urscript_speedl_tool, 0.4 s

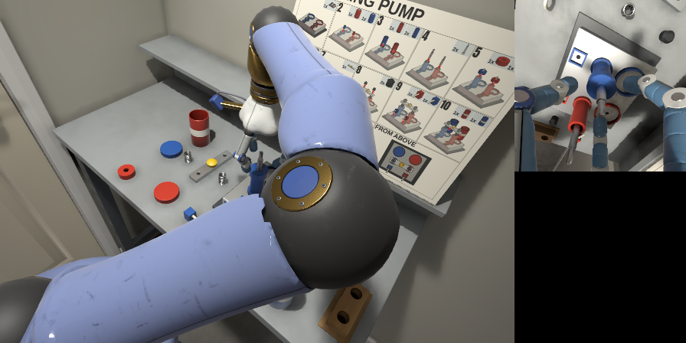R 39 430 444, 0 100 -1, 67 1 74, 57, tips 0 -36 146, 32 18 147, -31 18 147. Base. Camera 589, 6 73 68, 100 -8 0

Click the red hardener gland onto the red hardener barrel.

speedl(in_tool([0.047, -0.024, -0.133, -0.01, 0.01, -0.09]), a=5)
rq_move(153)
set_thumb([0.000, 0.000, 0.000])
set_index([0.000, 0.000, 0.000])
set_middle([0.000, 0.000, 0.000])
set_base([0.000, 0.000, 0.000])
